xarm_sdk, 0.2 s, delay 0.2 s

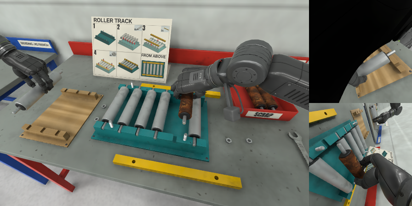R 538 -6 127, 50 -1 -87, 2 100 -1, 33, tips 15 22 124, 24 70 126, 6 71 125, -10 43 56, -22 41 51. L 491 535 126, 0 0 -100, 2 100 0, 33, tips 15 -20 124, 24 -68 126, 6 -68 125, -10 -42 56, -22 -42 51. Base. Camera 162 21 459, 69 16 -71, 20 -98 -3
right.set_servo_cartesian([538.5, -5.7, 126.8, -179.6, 29.8, 179.3])
right.set_gripper_position(292)
right.move_thumb(15.3, 22.4, 124.4)
right.move_index(24.0, 70.3, 125.7)
right.move_middle(5.7, 70.5, 125.1)
right.move_ring(-10.1, 42.7, 55.6)
right.move_little(-21.7, 41.5, 50.6)
left.set_servo_cartesian([490.9, 534.9, 125.8, 180.0, -0.1, 179.1])
left.set_gripper_position(293)
left.move_thumb(14.9, -19.7, 124.5)
left.move_index(23.8, -67.7, 126.1)
left.move_middle(5.9, -68.0, 125.5)
left.move_ring(-10.0, -42.4, 56.1)
left.move_little(-21.7, -41.7, 51.2)
base.move(0.0, 0.0, 0.0)

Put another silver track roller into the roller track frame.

right.set_servo_cartesian([576.1, -54.8, 129.7, -180.0, 30.1, 179.8])
right.set_gripper_position(165)
right.move_thumb(17.4, 53.0, 114.3)
right.move_index(22.0, 54.3, 121.4)
right.move_middle(5.3, 55.1, 119.3)
right.move_ring(-10.5, 42.3, 55.9)
right.move_little(-21.4, 41.5, 50.6)
left.set_servo_cartesian([495.2, 452.7, 129.3, 180.0, -0.2, 179.0])
left.set_gripper_position(163)
left.move_thumb(17.9, -51.1, 115.4)
left.move_index(21.9, -48.7, 119.9)
left.move_middle(5.5, -53.2, 119.4)
left.move_ring(-10.1, -42.6, 55.8)
left.move_little(-21.2, -41.3, 51.6)
base.move(0.1, -0.1, 0.0)
